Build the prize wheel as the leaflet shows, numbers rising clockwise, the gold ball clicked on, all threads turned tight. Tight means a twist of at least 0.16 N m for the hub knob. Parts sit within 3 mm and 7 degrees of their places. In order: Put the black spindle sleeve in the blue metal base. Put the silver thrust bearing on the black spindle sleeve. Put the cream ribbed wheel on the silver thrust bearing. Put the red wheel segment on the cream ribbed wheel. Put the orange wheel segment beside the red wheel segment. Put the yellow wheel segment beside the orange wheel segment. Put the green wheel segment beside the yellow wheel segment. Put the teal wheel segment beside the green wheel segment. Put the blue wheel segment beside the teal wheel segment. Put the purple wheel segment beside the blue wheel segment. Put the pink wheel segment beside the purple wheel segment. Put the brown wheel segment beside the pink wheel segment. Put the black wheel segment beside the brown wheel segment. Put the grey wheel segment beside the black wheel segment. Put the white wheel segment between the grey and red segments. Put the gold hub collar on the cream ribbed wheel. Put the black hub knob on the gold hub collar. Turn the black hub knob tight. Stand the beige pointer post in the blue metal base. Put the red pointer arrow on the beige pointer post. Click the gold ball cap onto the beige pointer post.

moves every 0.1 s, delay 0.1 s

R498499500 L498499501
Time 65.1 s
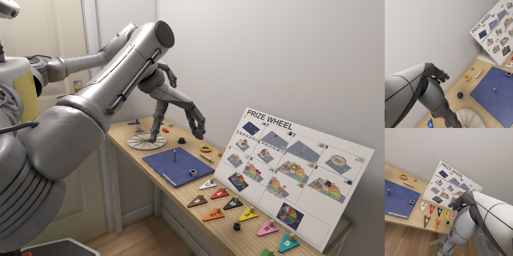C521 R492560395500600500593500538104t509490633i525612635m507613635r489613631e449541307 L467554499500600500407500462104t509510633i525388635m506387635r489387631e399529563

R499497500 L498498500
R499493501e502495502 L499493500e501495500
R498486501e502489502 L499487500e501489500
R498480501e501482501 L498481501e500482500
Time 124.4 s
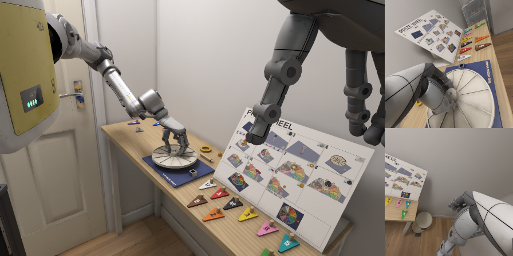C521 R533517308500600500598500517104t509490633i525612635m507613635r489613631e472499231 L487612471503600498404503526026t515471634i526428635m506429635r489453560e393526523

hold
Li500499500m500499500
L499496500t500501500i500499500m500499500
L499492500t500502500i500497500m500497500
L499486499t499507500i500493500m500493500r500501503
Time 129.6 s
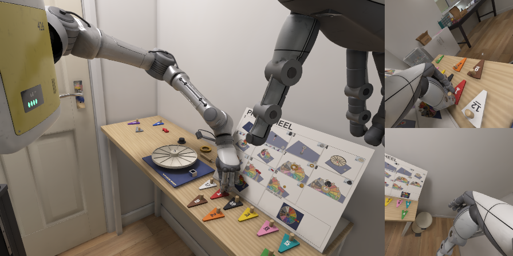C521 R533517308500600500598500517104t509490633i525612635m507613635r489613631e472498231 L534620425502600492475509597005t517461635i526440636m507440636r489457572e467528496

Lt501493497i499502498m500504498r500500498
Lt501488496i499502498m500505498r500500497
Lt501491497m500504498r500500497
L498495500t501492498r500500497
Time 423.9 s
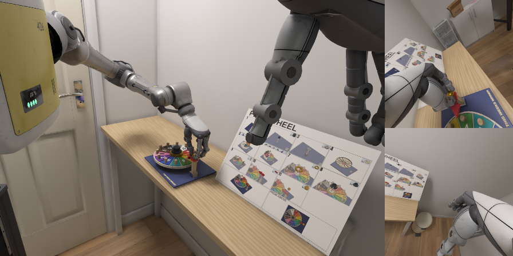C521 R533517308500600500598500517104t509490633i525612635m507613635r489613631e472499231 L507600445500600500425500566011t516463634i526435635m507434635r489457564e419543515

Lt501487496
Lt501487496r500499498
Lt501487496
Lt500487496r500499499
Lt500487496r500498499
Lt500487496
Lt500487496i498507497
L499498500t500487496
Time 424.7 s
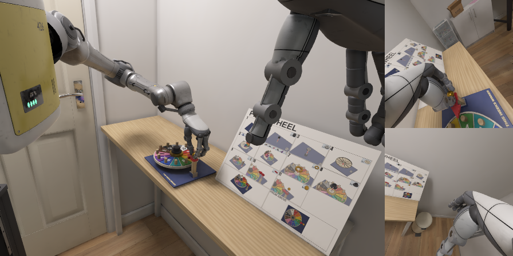C521 R533517308500600500598500517104t509490633i525612635m507613635r489613631e472499231 L507599445500600500425500566012t516463634i526435635m507434635r489453560e419542516

L499495500t500487496
L499490500t500487496i499507498
L499486500t500487496m500506498
L499483500t500487496
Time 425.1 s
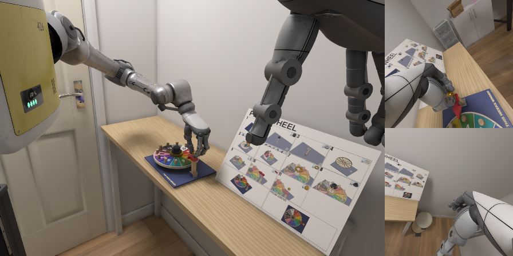C521 R533517308500600500598500517104t509490633i525612635m507613635r489613631e472499231 L507597445500600500425500566012t516463634i526435635m507435635r489453560e419540516

L499484499t500487496
L499490500t500487496
L499501500t500487496
L499510500t500487496
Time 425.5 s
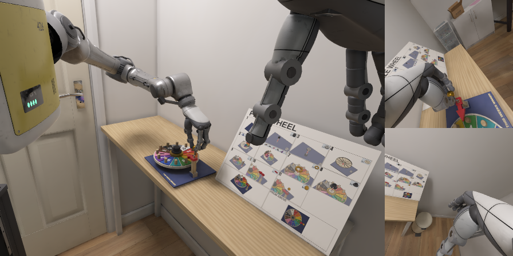C521 R533517308500600500598500517104t509490633i525612635m507613635r489613631e472499231 L507592445500600500425500566012t516463634i526435635m507435635r489453560e420538517

L499512500t500487496
L499509501t500487496
L499505500t500487496
Lt500487496
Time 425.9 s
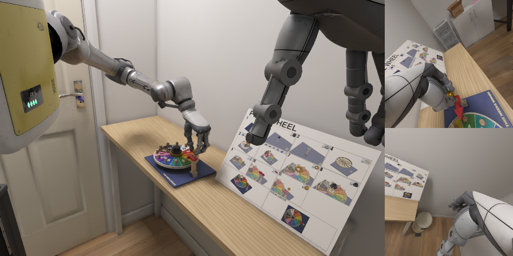C521 R533517308500600500598500517104t509490633i525612635m507613635r489613631e472499231 L507596445500600500425500566012t516463634i526435635m507435635r489453560e419540516

Lt500487496
Lt500487496
Lt500487496
Lt500487496
Lt499487496
Lt499487496
Lt499487496
Lt499487496
L498500500t500484494i498509497m499508496
L497502502t500482494i498510497m499509496
L496504503499500500500t500482494
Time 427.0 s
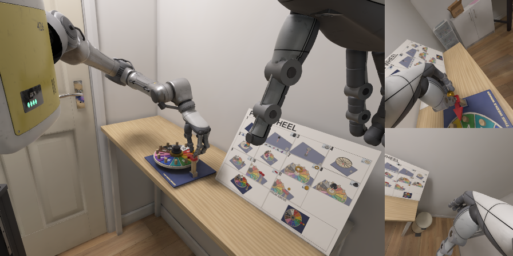C521 R533517308500600500598500517104t509490633i525612635m507613635r489613631e472499231 L507597445500600500425500566011t516463634i526436635m507435635r489453560e419541516

L497505502t500482494
L498504501t500482493
L499503500t500482493i498510496
L499502500t500482493
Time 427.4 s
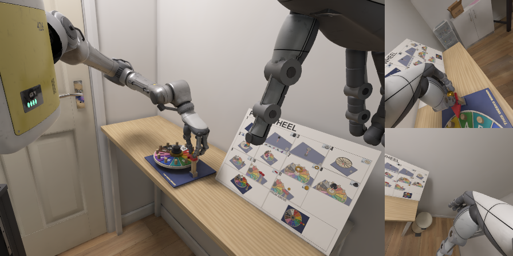C521 R532517308500600500598500517104t509490633i525612635m507613635r489613631e472499231 L506599446500600499425500566011t516462634i526436635m506435635r489453560e418541516

Lt499482494
Lt499482494
Lt499482494
Lt499482494
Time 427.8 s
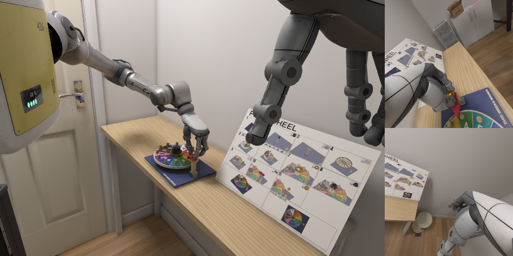C521 R533517308500600500598500517104t509490633i525612635m507613635r489613631e472499231 L506599446500600499425500566011t516463634i526436635m506435635r489453560e418542516

Lt499482494
Lt499482494
L499500500t499482494
Lt499482494
Lt499482494
Lt499482494i498509497
L499500499t498484494m500507497
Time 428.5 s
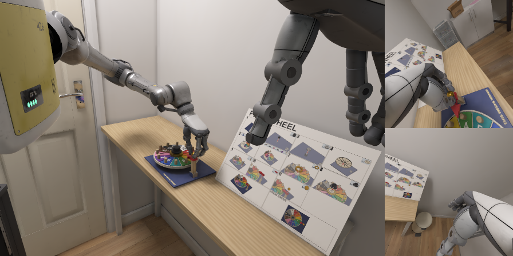C521 R533517308500600500598500517104t509490633i525612635m507613635r489613631e472499231 L506599446500600499425500566011t516463634i526436635m506435635r489453560e418542516

L500502497t498486496i499507498m500506498
Lt499494498i500504499m500503499
Lt500501500i500501500m500500499
L499499500i500499500m500499500
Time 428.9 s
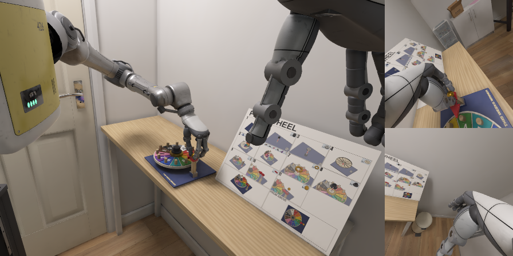C521 R533517308500600500598500517104t509490633i525612635m507613635r489613631e472499231 L506600445500600499425500566012t516464634i526436635m506435635r489453560e418543516

Lm500499500
L499495500t500500499i500499500m500499500
L501489500t500501500i500498500m500498500
L504486498t499505500i499495500m500495500r500501502
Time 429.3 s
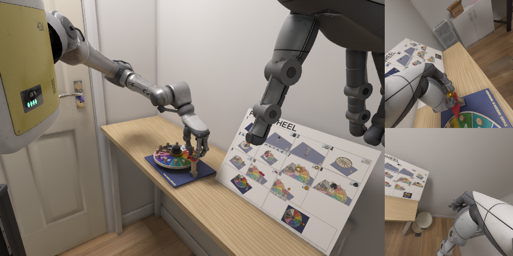C521 R532517308500600500598500517104t509490633i525612635m507613635r489613631e472499231 L507598445500600499425500566016t516465634i526434635m506433635r489453560e418542516

L506487495i500495499m500495500r500502505
L508491492i500496500m500497500r500501506
L510495491r500501506
L507500494r500501505
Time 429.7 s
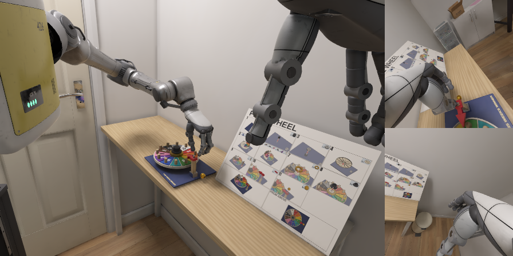C521 R533517308500600500598500517104t509490633i525612635m507613635r489613631e472499231 L509595443500600499425500566025t515470634i526429635m506428635r489455565e422541515

L503502497r500502504
L499502499r500501503
hold
Lr500500501
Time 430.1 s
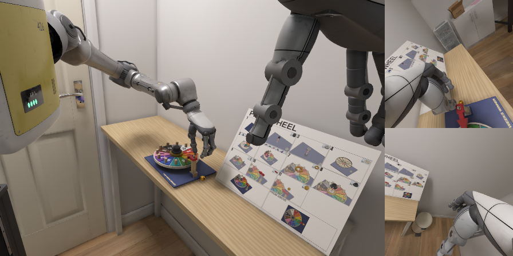C521 R533517308500600500598500517104t509490633i525612635m507613635r489613631e472498231 L511595441500600500425500566025t515470634i526428635m506429635r489456570e424543514

hold
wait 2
Lt499506501i499492502m500506496
Lt497519503i497478503m499518482
Lt495532501i493467500m500525461
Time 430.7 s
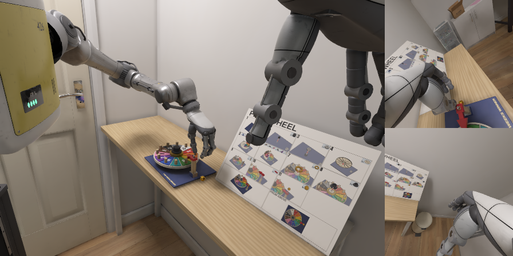C521 R533517308500600500598500517104t509490633i525612635m507613635r489613631e472499231 L511595441500600499425500566029t515473635i525423637m506432632r489456571e424543514

Lt495533498i493469497m501518457
Lt497522496i494481496m501503469
Lm501500486
Lm500500494
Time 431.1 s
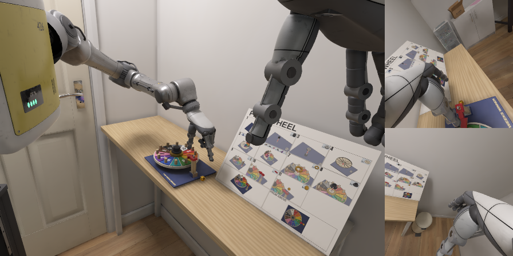C521 R533517308500600500598500517104t509490633i525612635m507613635r489613631e472499231 L511595441500600499425500566069t509507634i518389635m506454587r489456571e424543514

Lm500501496
L499498500t501496501i500503501
L499495500t501492501i499506501
L499490500t502489501i500509501
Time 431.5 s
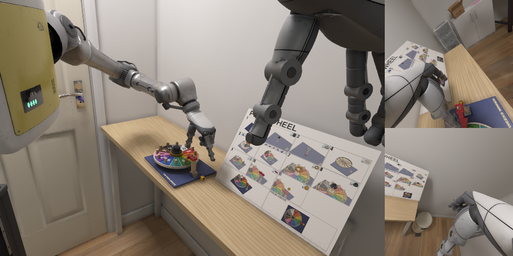C521 R533517308500600500598500517104t509490633i525612635m507613635r489613631e472499231 L511595441500600499425500566073t509509633i517388634m507453580r489456571e424543514

L499483500t502489500i500510500
L499478500t502490500i500510500
L499476500t502491500i500510500
L500476500500499500500t502490500i500510500
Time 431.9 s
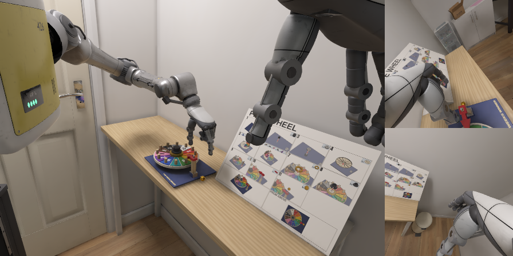C521 R533517308500600500598500517104t509490633i525612635m507613635r489613631e472499231 L511589442500600500425500566052t511495634i516401635m507453580r489456571e425540515

L504477499500498500500t502490500i500510500
L508484497501493499500t502490500i500510500
L512502496502482498500t502491500i500511500
L513518496504472498500t501492500i500511500
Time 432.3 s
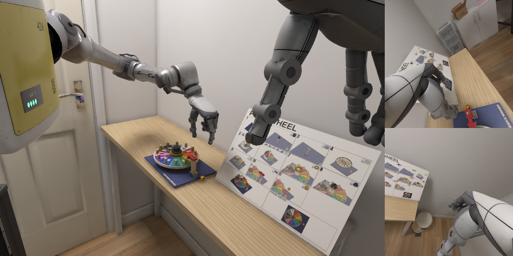C521 R532517308500600500598500517104t509490633i525612635m507613635r489613631e472499231 L514581441501600501420500560032t513482634i516415636m507453580r489456571e429539514

L509526497505466498500t501493500i500505500
L504527497505465498500t501495500i500505500
L501527498506464499500t500498500
L500527498506464500500t500501500
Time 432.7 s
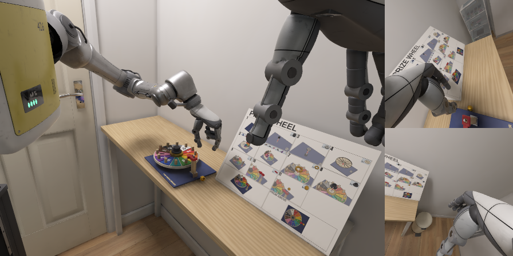C521 R533517308500600500598500517104t509490633i525612635m507613635r489613631e472498231 L517590440501600506403500523020t514475634i517423636m507453580r489456571e430554505

L500528498506465500500t500495499i500507499m500500499r500500499
L501529499506465501500t500499500i499501500m500499500r500500501
L500531499506465502500t500496499i500504499r499500500
L500531499505469502500t500501500i500498500m500500501r500500501
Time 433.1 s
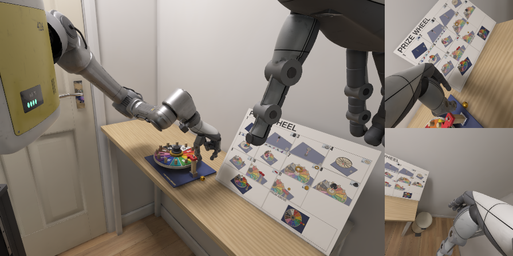C521 R533517308500600500598500517104t509490633i525612635m507613635r489613631e472498231 L518603440495599513406500466016t515472634i516428635m507453579r489456571e436574484

L499527499504479502500
L499520500503488501500e506507485
L498511501
L499505502
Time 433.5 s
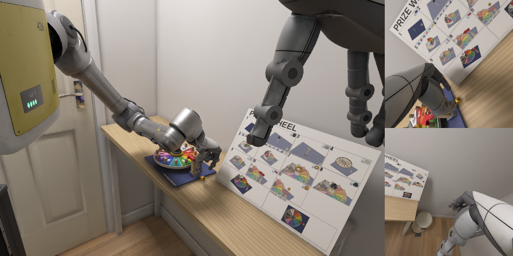C521 R533517308500600500598500517104t509490633i525612635m507613635r489613631e472498231 L518612439489598515418500443016t515472634i517427635m507453580r489456572e438578476

L499502501
hold
hold
hold
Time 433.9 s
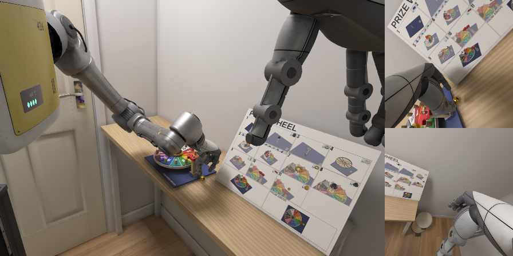C521 R533517308500600500598500517104t509490633i525612635m507613635r489613631e472498231 L518613439489598516418500442016t515473634i517427635m507453580r489456572e438578476

hold
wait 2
L498500502
hold
hold
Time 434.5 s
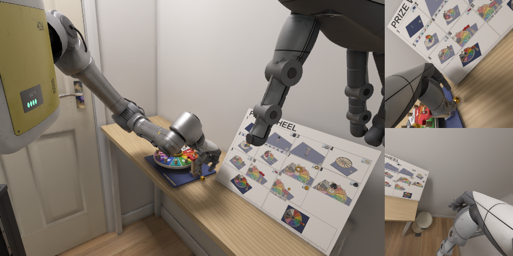C521 R533517308500600500598500517104t509490633i525612635m507613635r489613631e472498231 L518614440489598516418500442016t515473634i517427635m507453580r489456572e438578476

hold
L497506502
L496513504
L495516505
